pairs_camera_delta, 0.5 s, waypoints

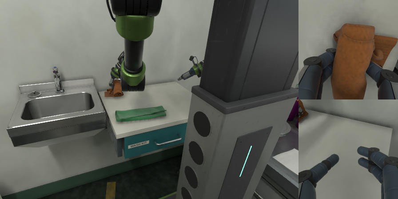R 204 -135 1124, -60 32 74, 66 -33 68, 34, tips 0 -26 146, 12 25 147, -12 25 147. L -199 -66 1170, -9 82 56, -97 7 -25, 16, tips 0 20 147, 12 -12 148, -12 -13 148. Base. Camera 1337, 4 -89 -46

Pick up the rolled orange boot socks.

R: position x=-11 y=+7 z=-13 rotation rx=+4.7 ry=+0.4 rz=-7.2 grip=+1 thumb thumb_x=+0 thumb_y=+0 thumb_z=+0 index index_x=+0 index_y=-1 index_z=+0 middle middle_x=+0 middle_y=+0 middle_z=+0 | L: position x=+5 y=-45 z=-28 grip=-15 thumb thumb_x=+0 thumb_y=-15 thumb_z=-6 index index_x=+0 index_y=+14 index_z=-6 middle middle_x=+0 middle_y=+13 middle_z=-5 | base forward=+0 left=+0 turn_left=+0.0
